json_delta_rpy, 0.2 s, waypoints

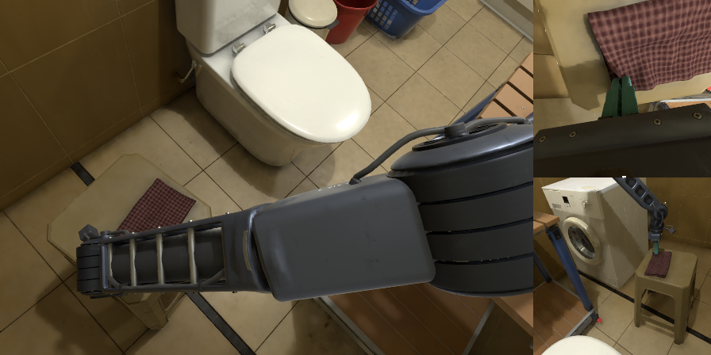R 598 621 525, 7 -20 -98, 33 -92 21, 2. Camera 426 634 1330, 14 -41 -90, -71 -68 20

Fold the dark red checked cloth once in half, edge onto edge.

{"arm": {"position": {"x": -1.7, "y": 5.3, "z": -0.2}, "grip": 0.20}}
